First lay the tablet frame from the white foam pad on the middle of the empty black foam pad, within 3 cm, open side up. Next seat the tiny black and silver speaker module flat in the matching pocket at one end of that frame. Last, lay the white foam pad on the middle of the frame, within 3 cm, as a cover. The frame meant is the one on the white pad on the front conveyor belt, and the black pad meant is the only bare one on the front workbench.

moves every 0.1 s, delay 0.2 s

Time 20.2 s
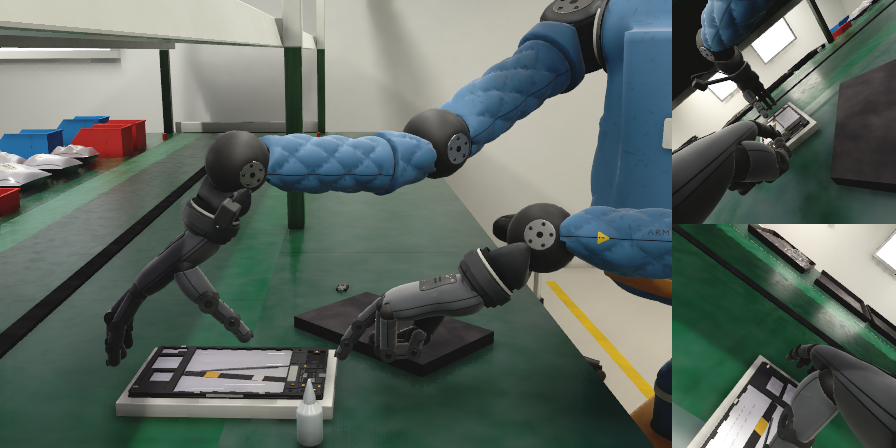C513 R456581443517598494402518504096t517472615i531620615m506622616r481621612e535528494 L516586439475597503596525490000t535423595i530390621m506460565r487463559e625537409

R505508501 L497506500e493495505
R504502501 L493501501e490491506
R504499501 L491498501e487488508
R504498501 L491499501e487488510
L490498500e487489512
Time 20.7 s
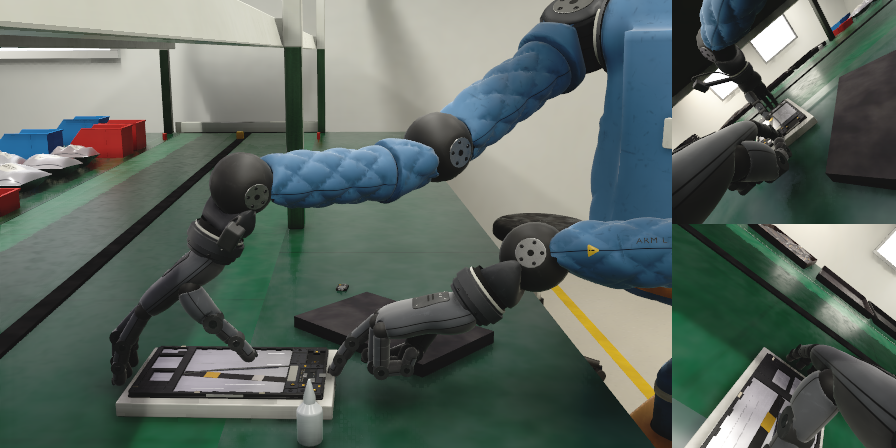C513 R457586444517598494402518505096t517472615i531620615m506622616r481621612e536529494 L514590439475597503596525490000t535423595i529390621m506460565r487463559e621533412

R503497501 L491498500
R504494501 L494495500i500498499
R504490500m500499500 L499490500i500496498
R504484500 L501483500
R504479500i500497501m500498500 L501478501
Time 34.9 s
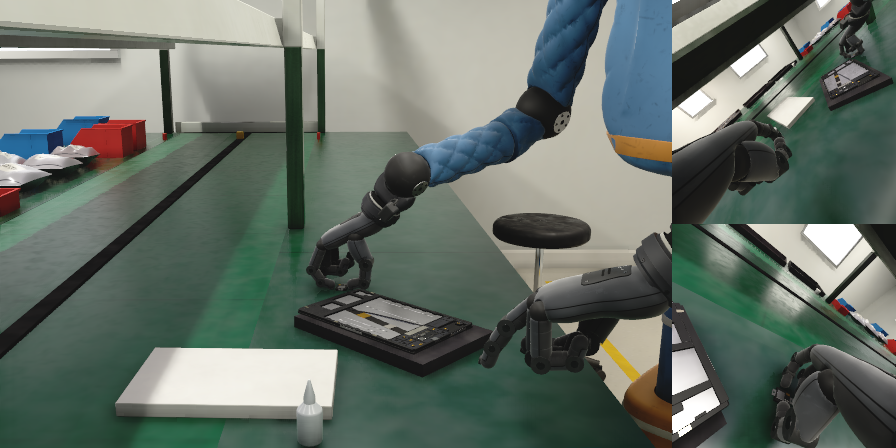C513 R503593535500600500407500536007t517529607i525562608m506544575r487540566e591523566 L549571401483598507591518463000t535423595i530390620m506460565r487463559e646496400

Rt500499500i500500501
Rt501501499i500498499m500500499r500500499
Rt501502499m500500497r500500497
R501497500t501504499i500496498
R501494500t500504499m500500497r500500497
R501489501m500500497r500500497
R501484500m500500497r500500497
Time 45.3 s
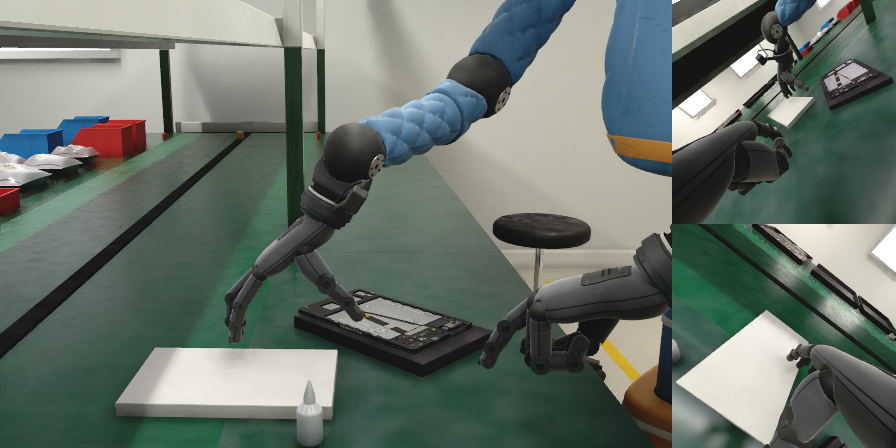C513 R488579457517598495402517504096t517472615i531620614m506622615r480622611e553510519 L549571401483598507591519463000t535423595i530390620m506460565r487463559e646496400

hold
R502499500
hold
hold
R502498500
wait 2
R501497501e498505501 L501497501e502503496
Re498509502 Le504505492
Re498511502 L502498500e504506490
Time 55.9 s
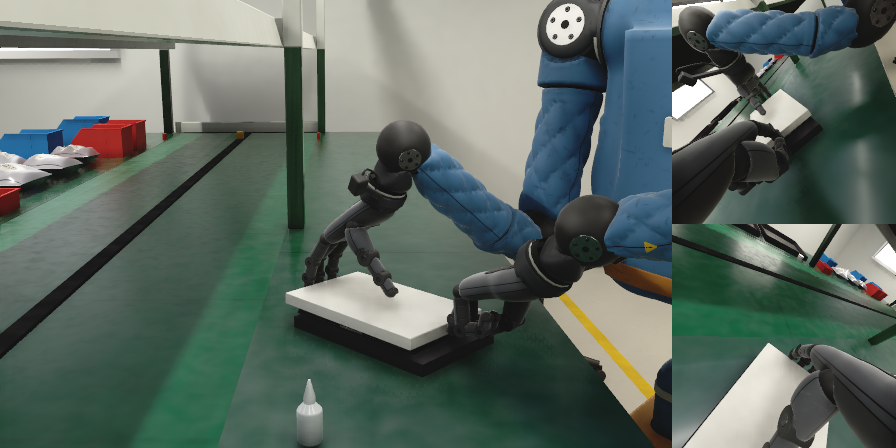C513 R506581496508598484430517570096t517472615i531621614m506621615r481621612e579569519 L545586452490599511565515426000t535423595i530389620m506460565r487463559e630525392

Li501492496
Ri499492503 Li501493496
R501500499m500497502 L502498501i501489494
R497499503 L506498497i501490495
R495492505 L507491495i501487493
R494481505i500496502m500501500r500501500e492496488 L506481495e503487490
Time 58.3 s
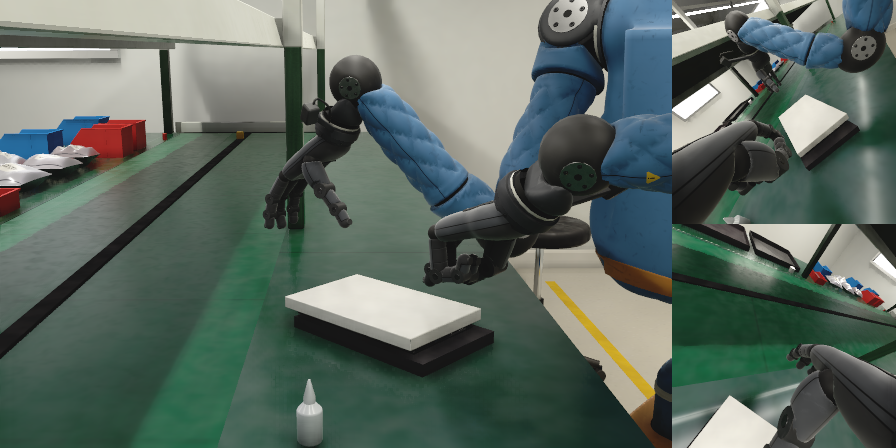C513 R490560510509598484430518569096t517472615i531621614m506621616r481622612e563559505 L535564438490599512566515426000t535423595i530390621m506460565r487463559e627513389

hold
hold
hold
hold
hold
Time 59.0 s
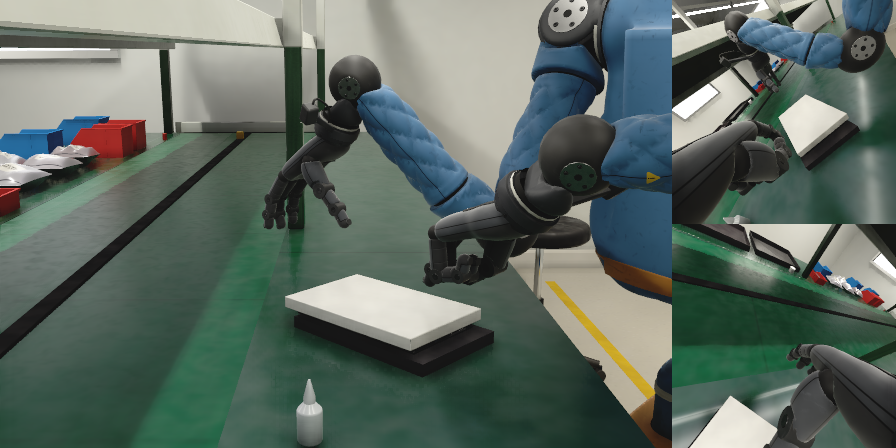C513 R490560510509598484430518569096t517472615i531621614m506621616r481622612e563559505 L535564438490599512566515426000t535423595i530390621m506460565r487463559e627513389

done
